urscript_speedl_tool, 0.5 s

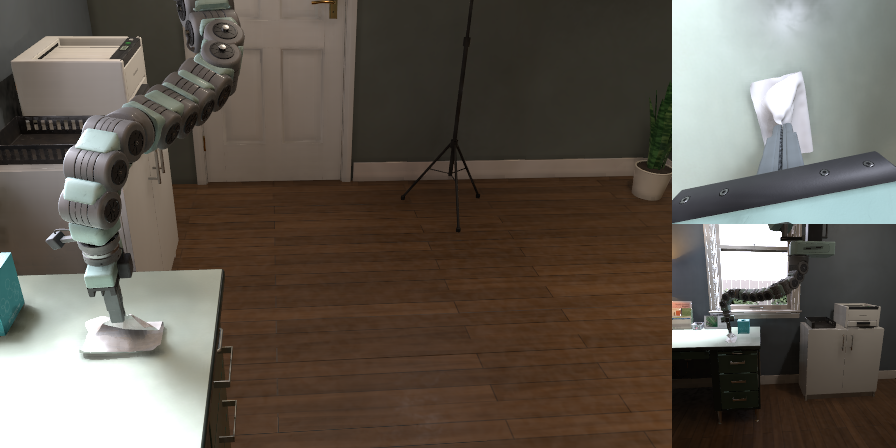R -404 741 953, 0 99 11, -14 -11 98, 2. Base. Camera 1565, 1 49 87, 100 -2 0

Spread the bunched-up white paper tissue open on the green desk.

speedl(in_tool([0.000, -0.001, 0.001, 0.00, 0.00, 0.00]), a=5)
rq_move(255)
set_base([0.000, 0.000, 0.000])
